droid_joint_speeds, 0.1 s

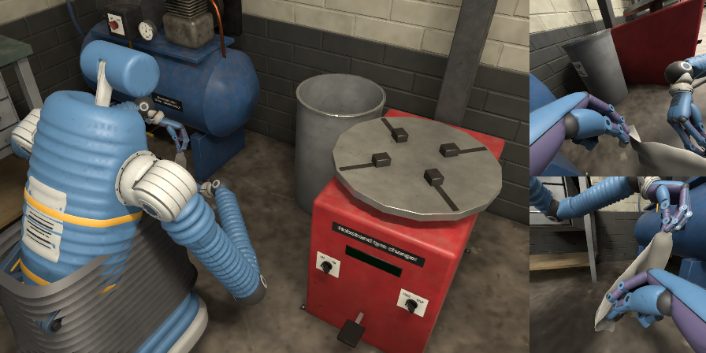R joints 44 17 -47 102 79 -60 -10, 510 166 282, -57 49 -66, 50 84 20, 0, tips 11 37 143, 25 41 142, 7 47 144, -9 36 57. L joints 50 56 -30 114 86 -60 -1, 667 261 427, -24 -36 -90, -76 65 -5, 0, tips 11 -38 143, 21 -47 141, 5 -49 143, -9 -36 58. Torso joints 29. Camera -512 -952 1584, 66 43 -62, 54 -84 -1

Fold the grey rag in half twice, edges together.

[0.00, 0.20, -0.12, 0.40, -1.05, 0.31, 0.40, 1.00, 0.000, 0.000, 0.000, 0.000, 0.000, 0.000, 0.000, 0.000, 0.000, 0.000, 0.000, 0.000, 0.00, 0.00, 0.00, 0.00, 0.00, 0.00, 0.00, 1.00, 0.000, 0.000, 0.000, 0.000, 0.000, 0.000, 0.000, 0.000, 0.000, 0.000, 0.000, 0.000, -0.002]
